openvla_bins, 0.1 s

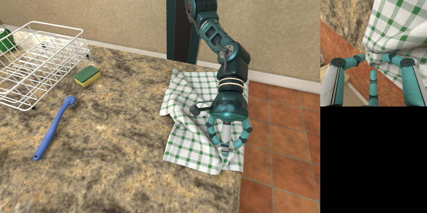R 189 109 478, 9 92 38, 42 -38 83, 47, tips 0 -32 152, 28 16 152, -27 16 152. Camera 498, -4 -61 -79

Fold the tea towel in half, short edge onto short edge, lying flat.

128 114 125 139 126 128 83 128 127 128 129 129 128 127 129 128
